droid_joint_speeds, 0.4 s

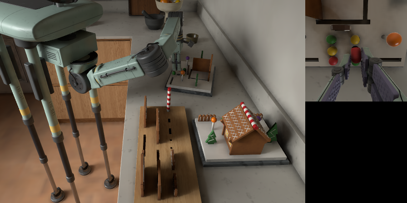R joints -1 114 -78 104 -69 95 92, 484 396 80, 8 3 -100, 29 -96 0, 18. Torso joints 619. Base. Camera 978 -648 682, -43 69 -59, 85 53 0

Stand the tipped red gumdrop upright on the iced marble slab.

[0.00, 0.01, 0.01, -0.01, 0.01, 0.01, -0.01, 0.88, 0.000, 0.000, 0.000, 0.000]
